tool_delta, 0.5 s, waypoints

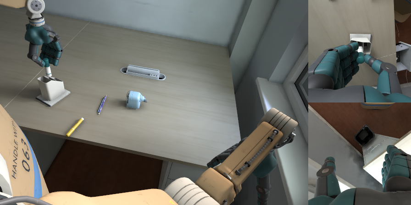R 367 674 398, 0 100 0, -57 0 82, 156, tips 0 -96 181, 43 93 184, 14 93 184, -14 93 184, -43 93 184. L -448 639 946, 0 100 0, -47 0 -88, 14, tips 0 27 180, 43 -13 184, 14 -13 184, -14 -13 184, -43 -13 184. Camera 1616, 8 67 74, 99 -11 0

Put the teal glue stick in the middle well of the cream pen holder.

R500500500 L499500522500500500486t500488497i500506498m500505498r500504498l500506498
